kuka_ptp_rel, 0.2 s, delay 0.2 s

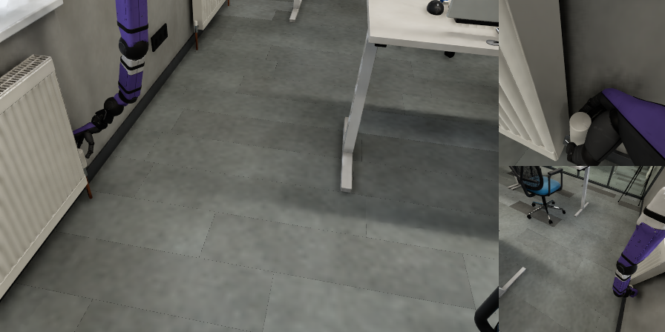R joints 33 1 30 -47 -8 -5, 283 92 242, -2 59 -81, 100 3 0, 51, tips 15 14 122, 21 81 123, 4 80 123, -13 80 120, -28 82 106. Torso joints 6. Base. Camera -619 1259 1296, 14 -76 -64, -98 -20 3

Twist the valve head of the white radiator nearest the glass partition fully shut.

PTP_REL {A1 -0.30, A2 0.26, A3 -0.27, A4 0.10, A5 0.24, A6 0.14}
GRIP(39.8)
SET_thumb({thumb_x 0.0, thumb_y -9.1, thumb_z 0.2})
SET_index({index_x 0.0, index_y 1.4, index_z 0.1})
SET_middle({middle_x -0.2, middle_y 2.7, middle_z 0.6})
SET_ring({ring_x 0.0, ring_y -1.7, ring_z 0.0})
SET_little({little_x -0.1, little_y -4.0, little_z -0.2})
